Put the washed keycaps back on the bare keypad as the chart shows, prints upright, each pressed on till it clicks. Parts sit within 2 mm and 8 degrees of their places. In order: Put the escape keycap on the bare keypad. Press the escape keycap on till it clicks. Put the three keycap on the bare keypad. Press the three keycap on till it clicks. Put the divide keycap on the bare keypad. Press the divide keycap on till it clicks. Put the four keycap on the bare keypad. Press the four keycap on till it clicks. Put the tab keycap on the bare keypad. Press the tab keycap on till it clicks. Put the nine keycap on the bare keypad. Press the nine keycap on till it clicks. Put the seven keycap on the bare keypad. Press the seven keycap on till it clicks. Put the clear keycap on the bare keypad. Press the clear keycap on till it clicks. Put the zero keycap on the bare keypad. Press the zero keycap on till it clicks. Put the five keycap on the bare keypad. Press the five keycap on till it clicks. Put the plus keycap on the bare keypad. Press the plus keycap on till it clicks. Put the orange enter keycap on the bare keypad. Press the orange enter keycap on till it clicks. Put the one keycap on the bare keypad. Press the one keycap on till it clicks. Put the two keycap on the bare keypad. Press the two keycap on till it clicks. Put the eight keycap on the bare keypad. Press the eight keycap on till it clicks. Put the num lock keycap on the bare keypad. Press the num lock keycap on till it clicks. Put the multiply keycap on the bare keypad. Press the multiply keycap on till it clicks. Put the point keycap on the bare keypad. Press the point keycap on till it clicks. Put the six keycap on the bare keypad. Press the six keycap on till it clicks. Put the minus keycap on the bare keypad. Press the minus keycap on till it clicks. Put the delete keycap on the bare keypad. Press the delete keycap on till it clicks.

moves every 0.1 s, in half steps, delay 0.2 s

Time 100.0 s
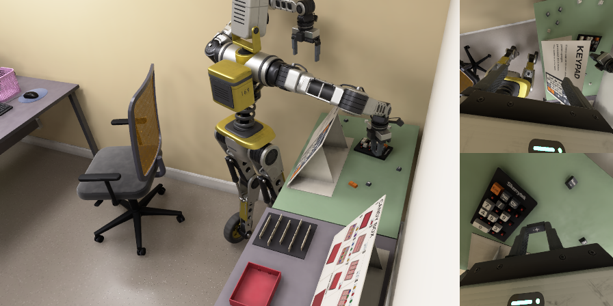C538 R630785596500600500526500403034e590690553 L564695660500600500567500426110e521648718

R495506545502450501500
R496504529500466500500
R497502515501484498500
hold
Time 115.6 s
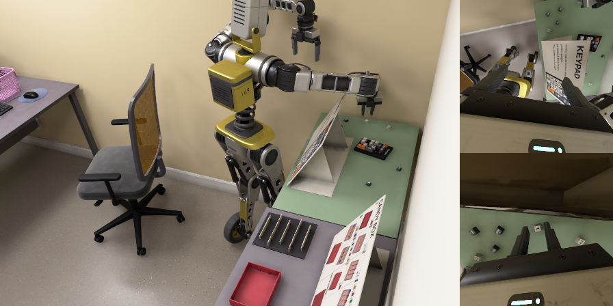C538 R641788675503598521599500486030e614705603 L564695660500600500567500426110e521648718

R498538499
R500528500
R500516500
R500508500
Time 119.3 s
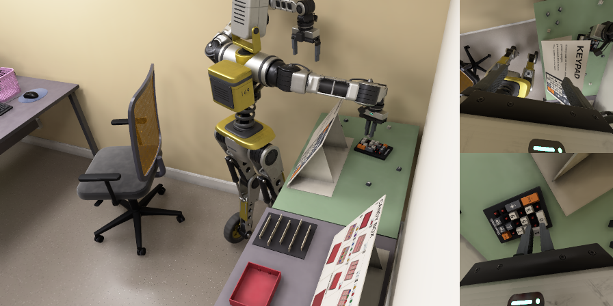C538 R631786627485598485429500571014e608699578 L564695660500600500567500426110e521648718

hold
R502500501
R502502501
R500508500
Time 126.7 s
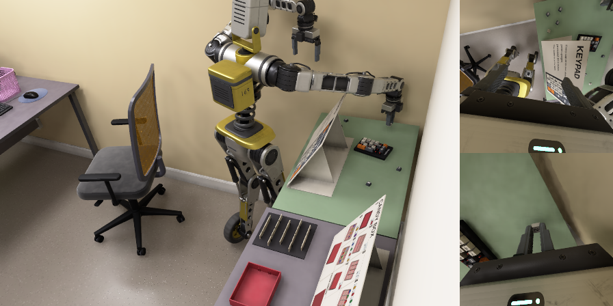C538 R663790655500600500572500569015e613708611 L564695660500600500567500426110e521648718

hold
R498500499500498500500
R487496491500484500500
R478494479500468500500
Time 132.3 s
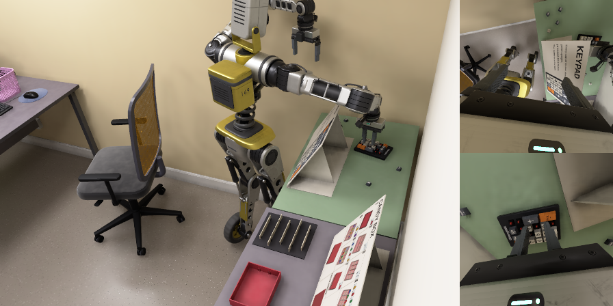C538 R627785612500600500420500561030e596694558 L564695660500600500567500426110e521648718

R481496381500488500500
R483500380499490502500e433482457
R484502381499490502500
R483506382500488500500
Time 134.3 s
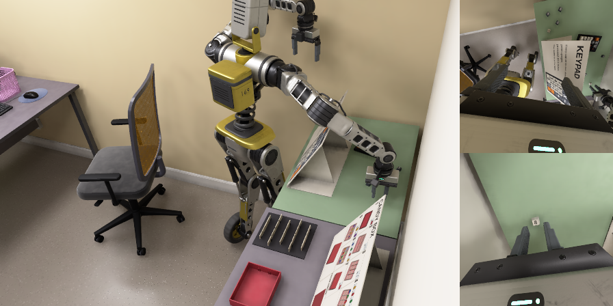C538 R615789531500600500407500537030e561687536 L564695660500600500567500426110e521648718

R500516500
R500508500
hold
hold
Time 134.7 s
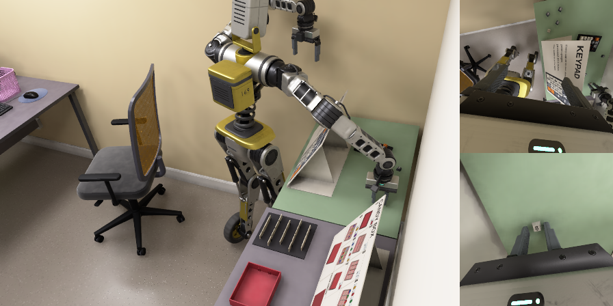C538 R616796531500600500407500538030e565690538 L564695660500600500567500426110e521648718

R499500502500500500482
hold
hold
hold
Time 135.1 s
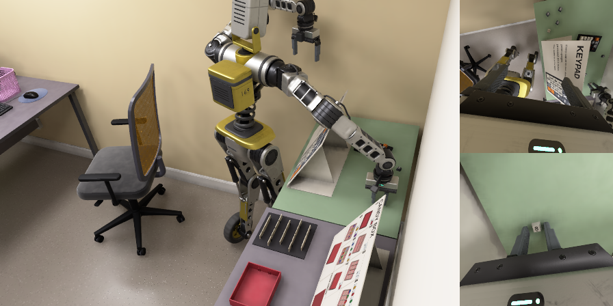C538 R616796531500600500407500538030e565690538 L564695660500600500567500426110e521648718

R500496500
R500470500500500500497
R498446499e465480490
R498458499e473484493
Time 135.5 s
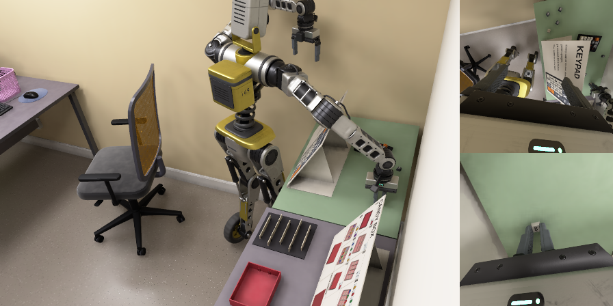C538 R616796531500600500407500538015e565690538 L564695660500600500567500426110e521648718

R501484498
R503500500
hold
hold
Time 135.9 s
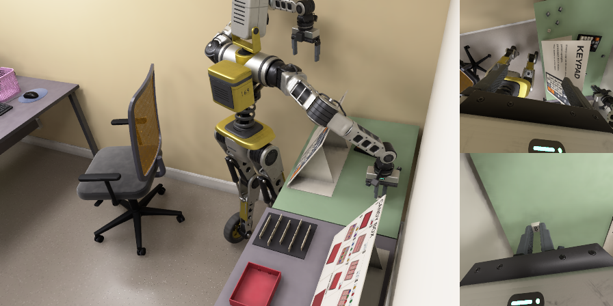C538 R616788530500600500407500538015e561687536 L564695660500600500567500426110e521648718

hold
hold
R497502500
hold
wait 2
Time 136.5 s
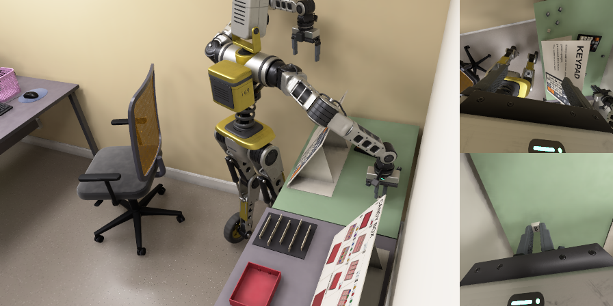C538 R616788531500600500407500538015e561687536 L564695660500600500567500426110e521648718

R506498519500492500500
R511494543500482500500
R516492570500470500500
R519490587500464500500
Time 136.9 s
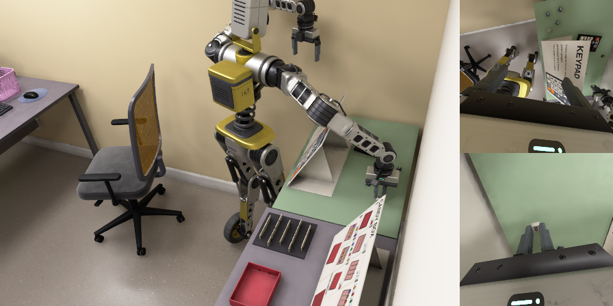C538 R616788532500600500407500536015e561687536 L564695660500600500567500426110e521648718

R524490601500458500500e526500509
R525490606502456501500
R527490607502456501500
R525494606500456500500
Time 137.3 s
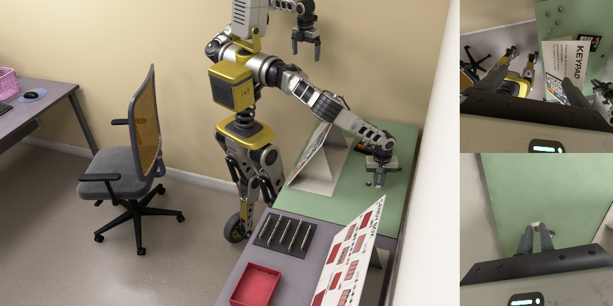C538 R620786549500600499401500511015e565685538 L564695660500600500567500426110e521648718

R524496608500454500500
R526498609500454500500
R527500607500454500500
R527502607501456498500
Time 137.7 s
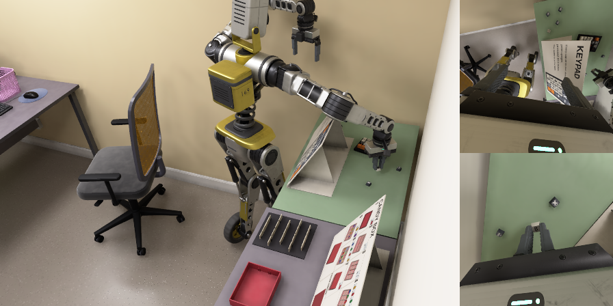C538 R625785572500600500402500478015e576687542 L564695660500600500567500426110e521648718

R524504608501456498500
R525506606500456500500
R524506601500458500500
R521506591502462501500
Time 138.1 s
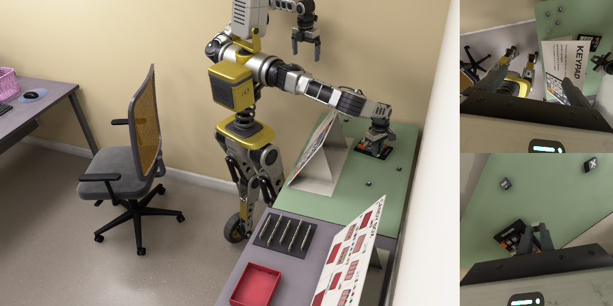C538 R631785595500600500415500447015e589691551 L564695660500600500567500426110e521648718

R517506569500470500500
R512504545501480498500e527504534
R504502522
hold
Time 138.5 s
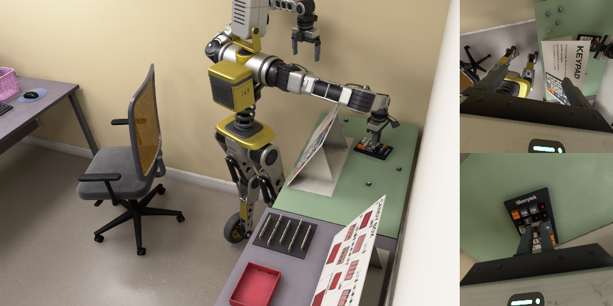C538 R635786613500600500431500427015e600696563 L564695660500600500567500426110e521648718

hold
hold
R500508500499500502500
R500514500
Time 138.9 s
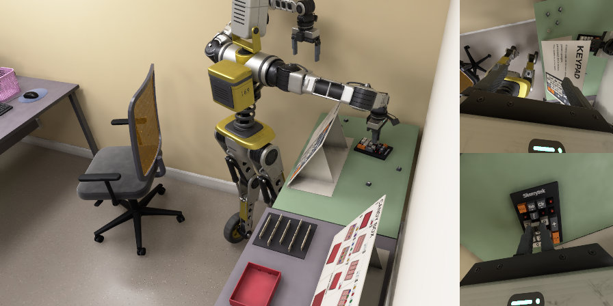C538 R636787617501600500436501423015e601695565 L564695660500600500567500426110e521648718

R500516500
R501514498
R500510500
R500506500500500500504
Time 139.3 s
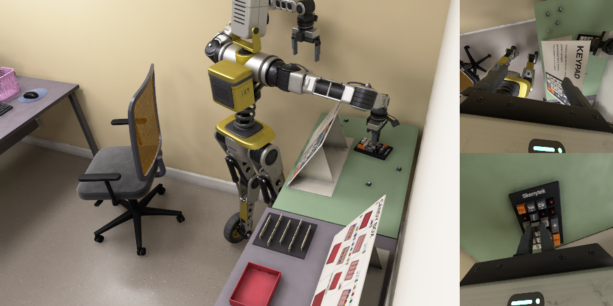C538 R636789617500600500436500423015e602696566 L564695660500600500567500426110e521648718

hold
hold
hold
hold
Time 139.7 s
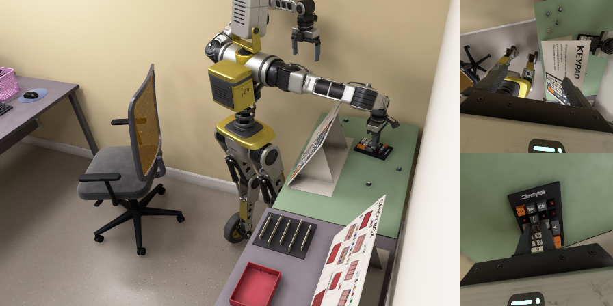C538 R636790617500600500436500423019e602697567 L564695660500600500567500426110e521648718

R500492500
R500486500
R500488500
hold
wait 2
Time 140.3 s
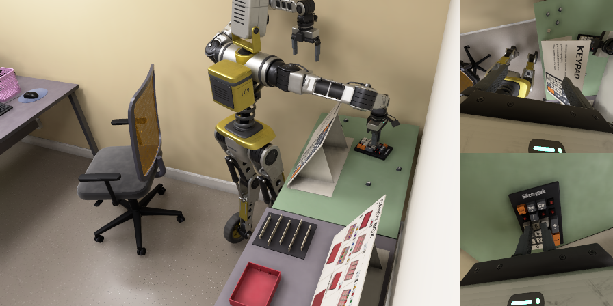C538 R636789617500600500436500423019e602696566 L564695660500600500567500426110e521648718

R500500500500500500481
hold
hold
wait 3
R500508500
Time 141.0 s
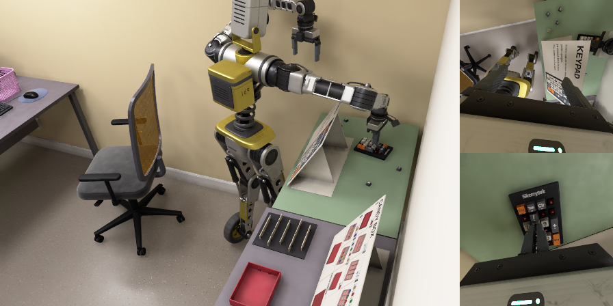C538 R636788617500600500436500423004e602696566 L564695660500600500567500426110e521648718

R501524498
R501528498
R500516500
hold
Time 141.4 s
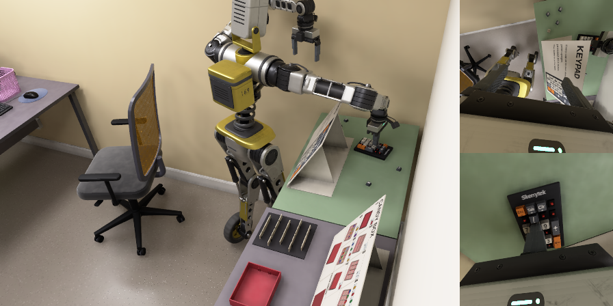C538 R636791617500600500436500423000e602697567 L564695660500600500567500426110e521648718

hold
R504490491500500500530
R509466477
R523460447
R529472418
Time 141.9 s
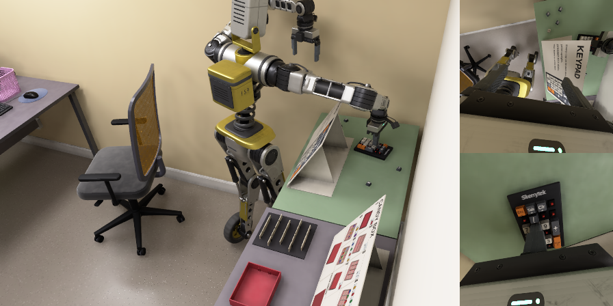C538 R636790616500600500436500423003e602697566 L564696660500600500567500426110e521648718

R539490397
R542502393
R539510397
R533516408
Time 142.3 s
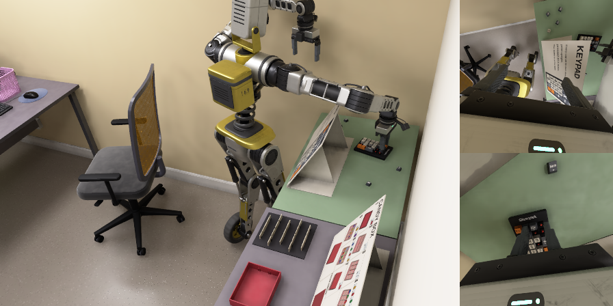C538 R641784604500600500436500423030e596694558 L564695660500600500567500426110e521648718

R527516428
R519512452
R509506477
hold
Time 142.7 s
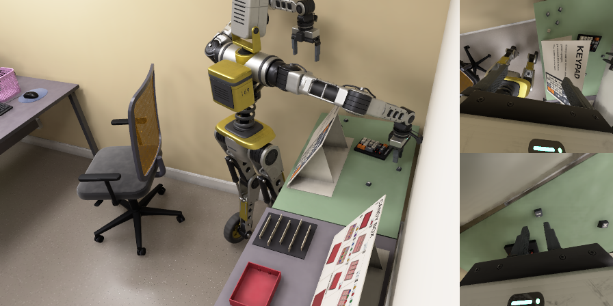C538 R649787581500600500436500423030e594693556 L564695660500600500567500426110e521648718

hold
hold
R500520500
R500538500
R500540500
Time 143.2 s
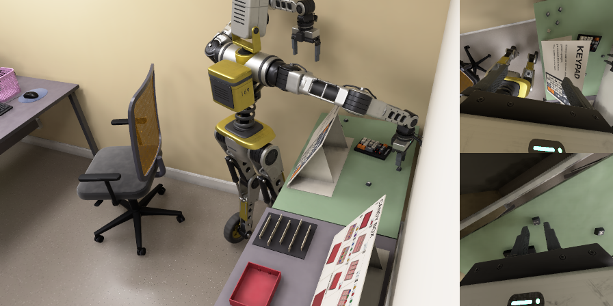C538 R650788579500600500436500423030e594694556 L564695660500600500567500426110e521648718

R500528500
R500516500
hold
R500502500
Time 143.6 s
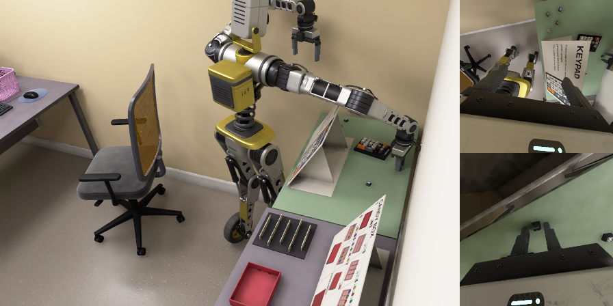C538 R651795579500600500436500423030e597696559 L564695660500600500567500426110e521648718

R500502500500500500482
hold
R500500500
hold
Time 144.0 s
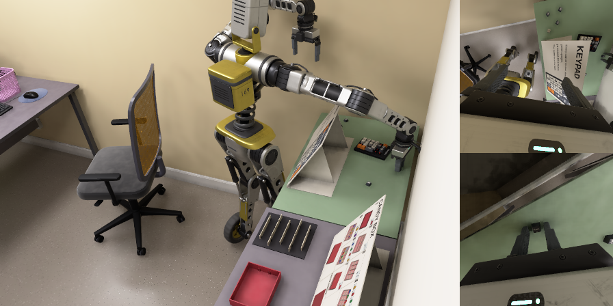C538 R651796579500600500436500423030e597696560 L564695660500600500567500426110e521648718

hold
hold
hold
hold
R500494500500500500496
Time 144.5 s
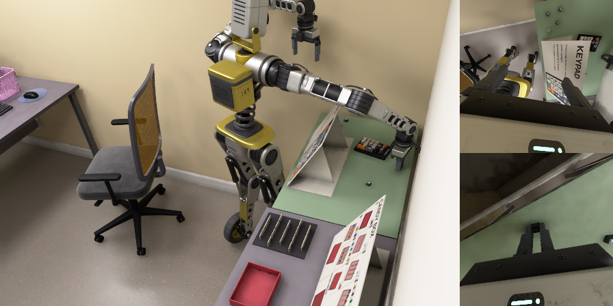C538 R651796578500600500436500423015e597696560 L564695660500600500567500426110e521648718

R500470500
R500446500
R500458500
R500484500
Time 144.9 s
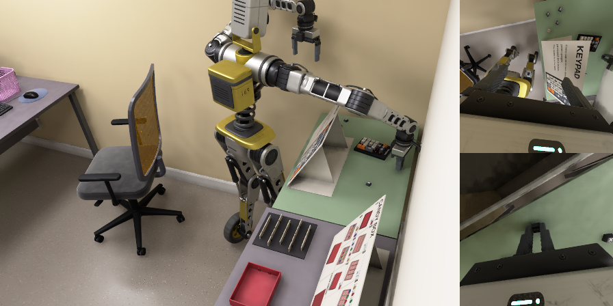C538 R651794579500600500436500423015e596695559 L564695660500600500567500426110e521648718

hold
hold
R496496519
R491490540
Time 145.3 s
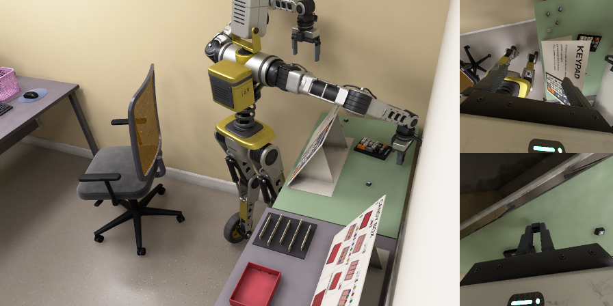C538 R651788579500600500436500423015e594694556 L564695660500600500567500426110e521648718

R487486567
R482484583
R480488597
R480496601
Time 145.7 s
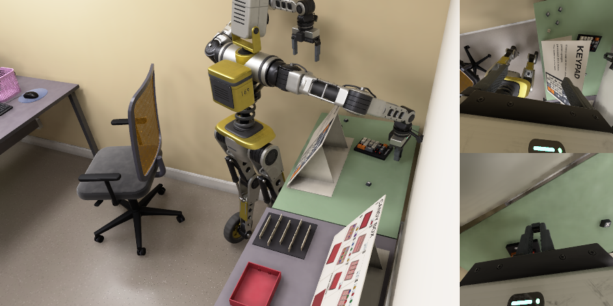C538 R649786586500600500436500423015e595694557 L564695660500600500567500426110e521648718

R481504599e534506539
R482510588
R487510567
R489510543
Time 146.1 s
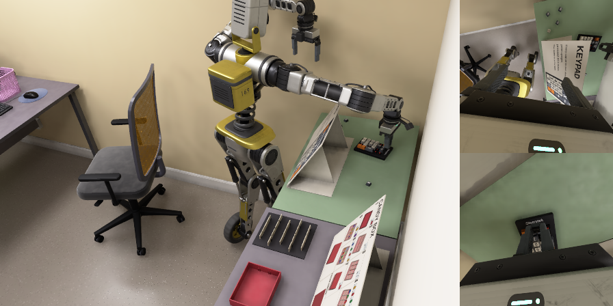C538 R645785605500600500436500423015e600695563 L564695660500600500567500426110e521648718

R495504521
R498502506
hold
R500500500
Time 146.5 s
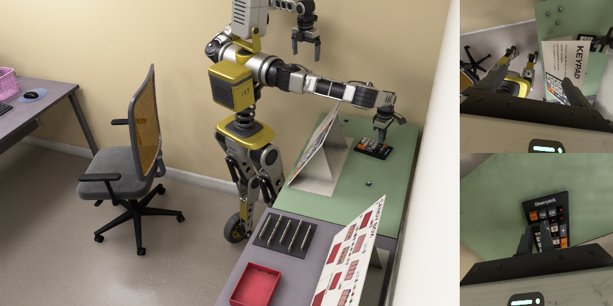C538 R643787618500600500436500423015e604696569 L564695660500600500567500426110e521648718

R500500500
R500506500
R500514500500502500500
R500516500
R500514500
R500508500
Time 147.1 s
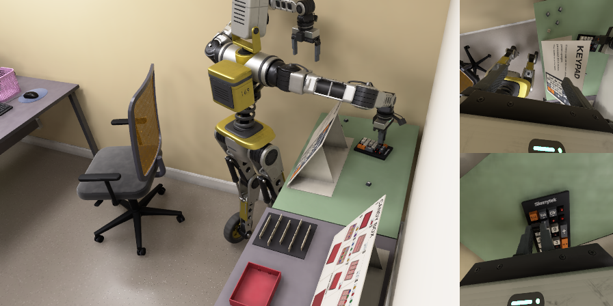C538 R642788618500600500435500424015e604697569 L564695660500600500567500426110e521648718

R500506500500500500514
R500502500500500500504
hold
R500492500
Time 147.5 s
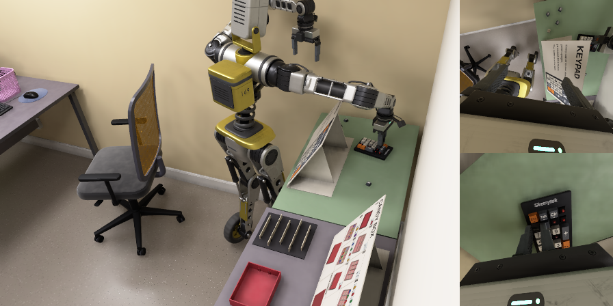C538 R642790618500600500435500424016e604697570 L564695660500600500567500426110e521648718

R500486500
R500488500
hold
hold
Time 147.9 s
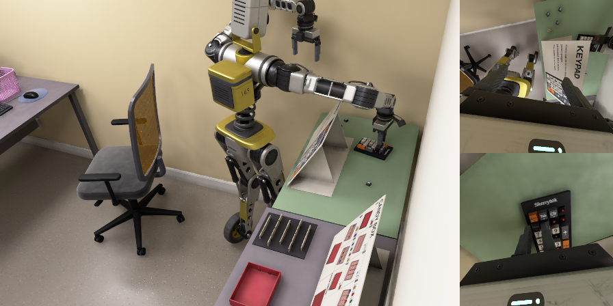C538 R642789618500600500435500424019e604697569 L564695660500600500567500426110e521648718

hold
R500500500500500500481
hold
hold
hold
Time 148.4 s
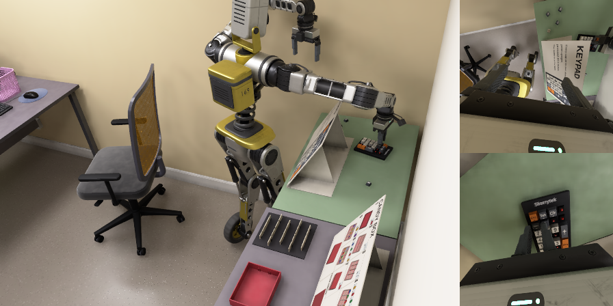C538 R642789618500600500435500424007e604697569 L564695660500600500567500426110e521648718

R500508500
R502524501
R502528501
R500516500
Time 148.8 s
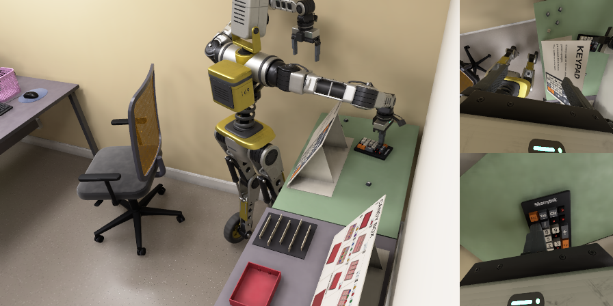C538 R642790618500600500435500424000e604697569 L564695660500600500567500426110e521648718

hold
hold
R496490492500500500530
R491468479
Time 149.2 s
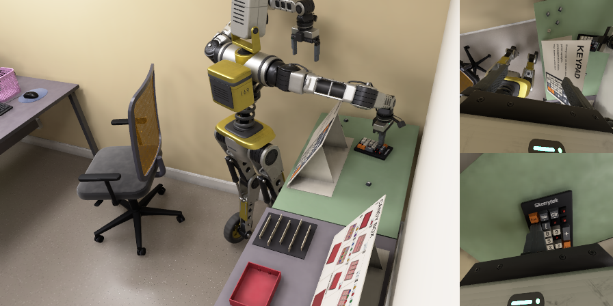C538 R643791618500600500435500424000e605698570 L564695660500600500567500426110e521648718

R476462451500502500500
R460474422500504500500
R452486405500504500500
R449494400500504500500
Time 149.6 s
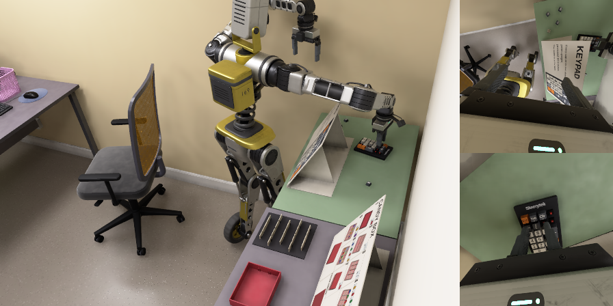C538 R639785611500600500434500425030e601695564 L564695660500600500567500426110e521648718

R448498397500504500500
R447502396499504502500e426480442
R448508397500504503500e426484449
R449512400502504501500
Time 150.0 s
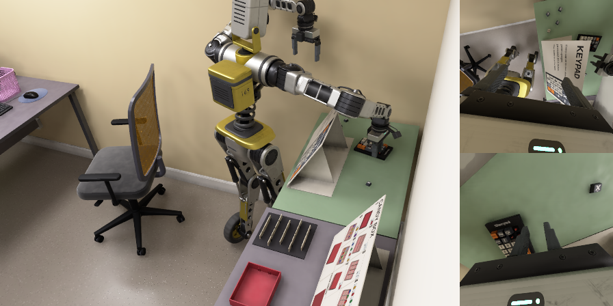C538 R628784589501600500432500427030e586690549 L564695660500600500567500426110e521648718

R452514405500504500500
R455514414499504502500
R468512435
R478508455500502500500
